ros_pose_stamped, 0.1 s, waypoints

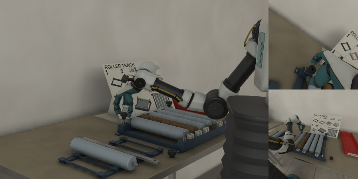R 543 -380 93, 0 1 -100, 77 -63 0, 48, tips 15 15 124, 24 78 125, 7 78 125, -10 40 66, -21 39 60. Base. Camera 327 1306 532, 10 -98 -19, -99 -11 5
pose: {position: {x: 0.5427, y: -0.3798, z: 0.0926}, orientation: {x: -0.903, y: -0.429, z: -0.003, w: 0.003}}
gripper: {position: 0.0475}
thumb: {thumb_x: 0.0152, thumb_y: 0.0154, thumb_z: 0.1240}
index: {index_x: 0.0240, index_y: 0.0779, index_z: 0.1252}
middle: {middle_x: 0.0068, middle_y: 0.0779, middle_z: 0.1250}
ring: {ring_x: -0.0099, ring_y: 0.0403, ring_z: 0.0661}
little: {little_x: -0.0214, little_y: 0.0390, little_z: 0.0597}
base: {forward: 0.0000, left: 0.0000, turn_left: 0.000}

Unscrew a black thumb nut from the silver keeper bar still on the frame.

pose: {position: {x: 0.5428, y: -0.3800, z: 0.0913}, orientation: {x: -0.982, y: -0.191, z: 0.002, w: 0.000}}
gripper: {position: 0.0482}
thumb: {thumb_x: 0.0150, thumb_y: 0.0155, thumb_z: 0.1240}
index: {index_x: 0.0241, index_y: 0.0781, index_z: 0.1253}
middle: {middle_x: 0.0069, middle_y: 0.0786, middle_z: 0.1246}
ring: {ring_x: -0.0099, ring_y: 0.0403, ring_z: 0.0662}
little: {little_x: -0.0211, little_y: 0.0392, little_z: 0.0589}
base: {forward: -0.0001, left: 0.0002, turn_left: 0.000}
